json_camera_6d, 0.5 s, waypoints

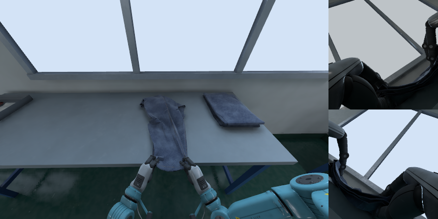R 90 259 527, -39 -12 91, -17 -96 -20, 0, tips 14 36 126, 22 50 126, 5 53 127. L -40 252 528, 39 -11 91, -17 97 19, 0, tips 14 -40 123, 22 -53 125, 4 -51 124. Base. Head 0 40. Camera 556, 0 -77 -64
{"right": {"position": [0.090, 0.259, 0.527], "rotation": [-0.903, 0.234, -0.361, -0.171, -0.965, -0.199], "gripper": 0.000, "thumb": [0.014, 0.036, 0.126], "index": [0.022, 0.050, 0.126], "middle": [0.005, 0.053, 0.127]}, "left": {"position": [-0.040, 0.252, 0.528], "rotation": [0.903, 0.234, -0.361, -0.172, 0.966, 0.194], "gripper": 0.000, "thumb": [0.014, -0.040, 0.123], "index": [0.022, -0.053, 0.125], "middle": [0.004, -0.051, 0.124]}, "base": [0.000, 0.000, 0.000], "head": [0.000, 0.699]}

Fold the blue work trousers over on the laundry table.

{"right": {"position": [0.090, 0.220, 0.508], "rotation": [-0.898, 0.241, -0.367, -0.186, -0.966, -0.180], "gripper": 0.000, "thumb": [0.017, 0.060, 0.118], "index": [0.020, 0.037, 0.120], "middle": [0.005, 0.044, 0.123]}, "left": {"position": [-0.041, 0.218, 0.508], "rotation": [0.899, 0.240, -0.367, -0.187, 0.967, 0.174], "gripper": 0.000, "thumb": [0.018, -0.064, 0.112], "index": [0.019, -0.034, 0.116], "middle": [0.005, -0.044, 0.120]}, "base": [0.000, 0.000, 0.000], "head": [0.000, 0.699]}
